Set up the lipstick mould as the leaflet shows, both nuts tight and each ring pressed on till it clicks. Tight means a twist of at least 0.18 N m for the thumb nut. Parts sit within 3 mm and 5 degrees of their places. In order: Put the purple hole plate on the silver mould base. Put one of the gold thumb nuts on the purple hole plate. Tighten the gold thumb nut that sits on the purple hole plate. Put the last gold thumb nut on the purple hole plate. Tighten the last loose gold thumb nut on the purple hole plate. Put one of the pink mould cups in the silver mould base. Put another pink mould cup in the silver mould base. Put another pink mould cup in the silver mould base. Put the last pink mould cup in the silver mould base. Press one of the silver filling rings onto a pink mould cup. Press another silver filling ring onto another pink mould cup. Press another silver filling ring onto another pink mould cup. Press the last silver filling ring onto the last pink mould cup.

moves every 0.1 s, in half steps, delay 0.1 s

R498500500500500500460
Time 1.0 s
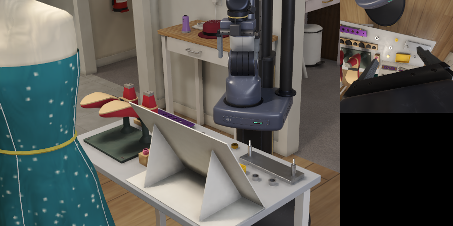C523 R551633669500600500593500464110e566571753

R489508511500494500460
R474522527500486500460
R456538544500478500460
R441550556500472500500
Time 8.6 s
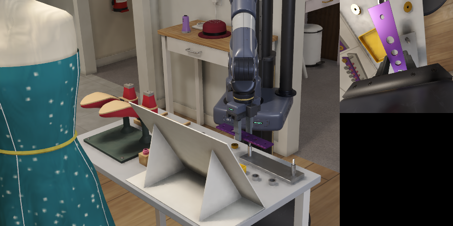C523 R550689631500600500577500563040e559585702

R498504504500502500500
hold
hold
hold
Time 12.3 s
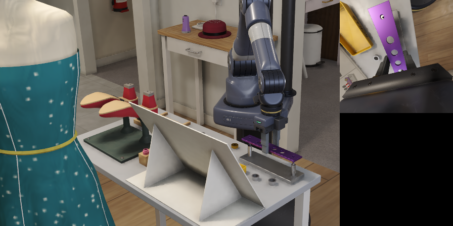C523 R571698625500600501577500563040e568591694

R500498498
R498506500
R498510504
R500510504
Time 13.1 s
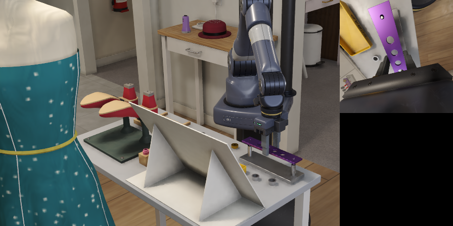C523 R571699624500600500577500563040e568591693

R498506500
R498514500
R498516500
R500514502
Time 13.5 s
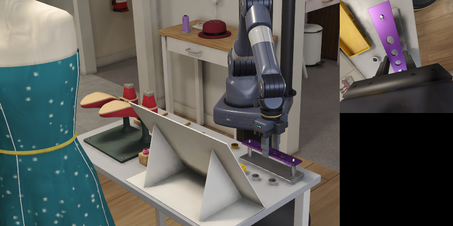C523 R571702624500600501577499563040e568592692

R500508502
hold
hold
R498502502500500500514
R498502502500500500510
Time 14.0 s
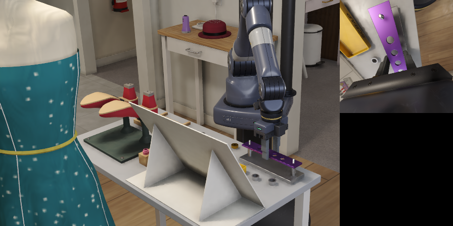C523 R571703624500600500577500563040e568593691

hold
R500498502
R498484502
R496460504500498500500
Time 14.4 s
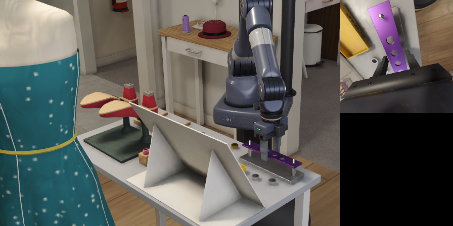C523 R571704624500600500577500563050e568593691

R488444519498482500500
R474444547500456500500
R460460568500434500500
R450482581500420500500
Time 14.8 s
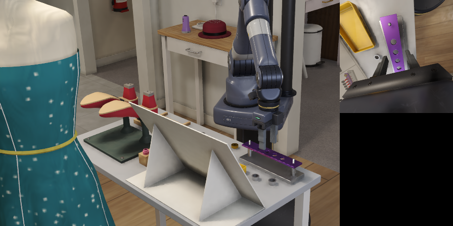C523 R568694629500600500566500575050e566587699

R444498586500414500500
R442504590500410500500
R446510590500412500500
R448522585502416502500
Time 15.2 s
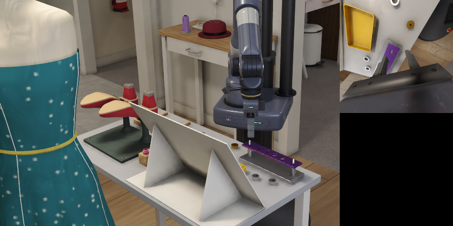C523 R557692648500600499507501600050e562579713

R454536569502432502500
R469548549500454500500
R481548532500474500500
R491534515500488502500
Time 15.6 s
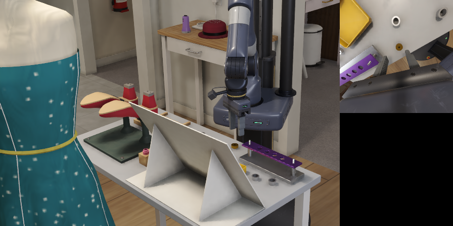C523 R548699663500600500458500591050e558577718

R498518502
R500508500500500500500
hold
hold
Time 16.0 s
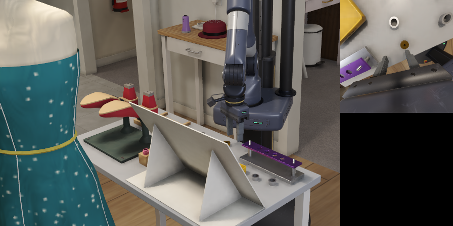C523 R547705664500600500453500588050e557579714

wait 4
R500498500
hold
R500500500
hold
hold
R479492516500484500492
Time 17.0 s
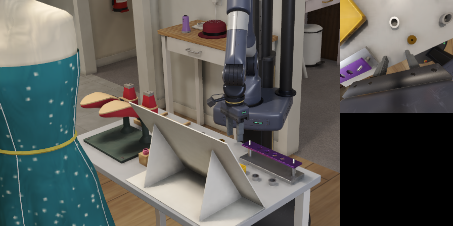C523 R547705664500600500453500588050e557579714

R459488530500464500500
R448490539500454500500
R448496541500454500500
R467506529500470500500
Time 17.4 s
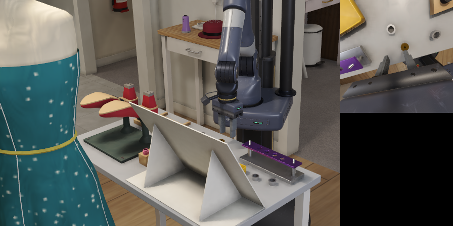C523 R539703669500600500435500576042e555577719

R489512511
R498510502
hold
hold
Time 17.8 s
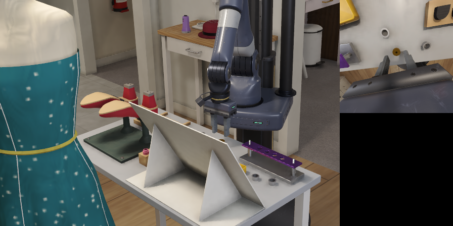C523 R535705673500600500425500566042e553577719

hold
hold
R498518500
R498538500
R498540500
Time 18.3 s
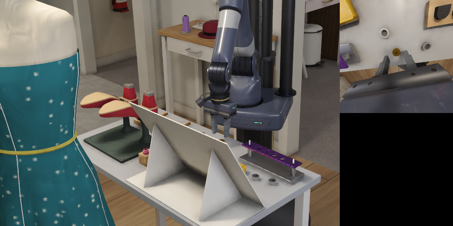C523 R535706673500600500425500566042e552578717

R498532500
R500518500
R500506500
hold
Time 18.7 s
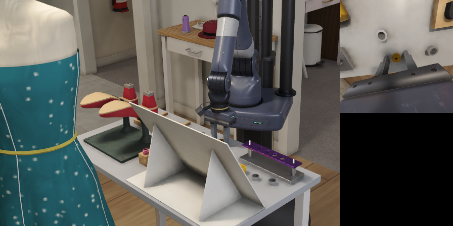C523 R535714673500600500425500567042e550581711

hold
R500498502500498500460
R500498502500498500460
R500498502500500500460
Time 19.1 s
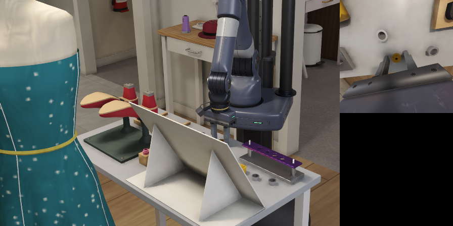C523 R535714673500600500425500566038e550581711

R500500502500500500467
hold
hold
R500496500
R500478500
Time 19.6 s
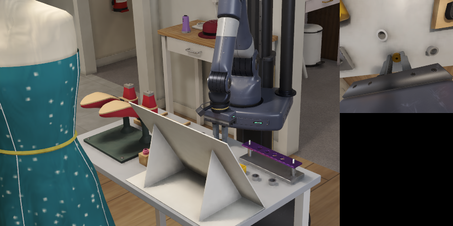C523 R535714673500600500425500566025e550581711

R500458500
R500454502
R498460502
R498478502
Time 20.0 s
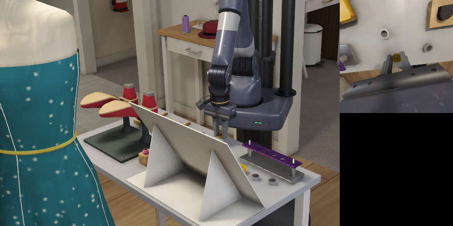C523 R535706673500600500425500566025e552578717

hold
hold
R515486485500494500500
R531474465500486500500
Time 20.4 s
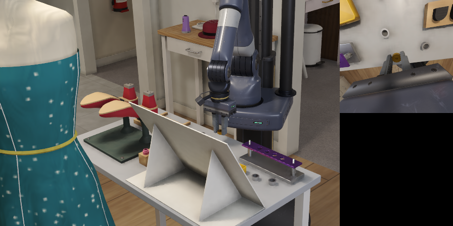C523 R535704673500600500425500566025e553577720

R541464446500478500500
R546460435500474500500
R553454429500474500500
R557452426500474498500
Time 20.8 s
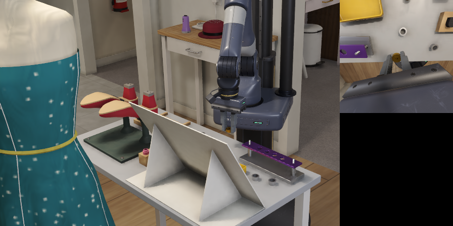C523 R543697662499600500416499554025e557577719

R554462430500474498500
R547478441498476498500
R533500463498484498500
R517518484500492500500
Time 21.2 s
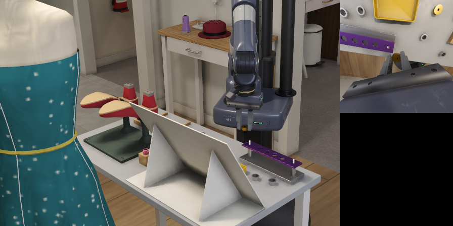C523 R554689647500600500407500537025e561579714

R506520497
R502510502
R500504502
hold
